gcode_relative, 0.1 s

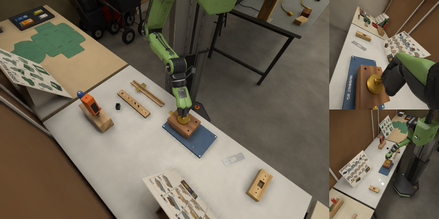R 353 -208 136, 14 -4 -99, 99 -5 14, 0, tips 21 44 80, 16 53 126, 6 44 75, -10 40 66. Base. Camera 718 -422 806, -52 17 -84, 30 95 1

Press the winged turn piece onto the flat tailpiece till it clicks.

G91 G1 X0.0 Y0.5 Z2.3
M100 (index) -0.1 -1.4 -0.1
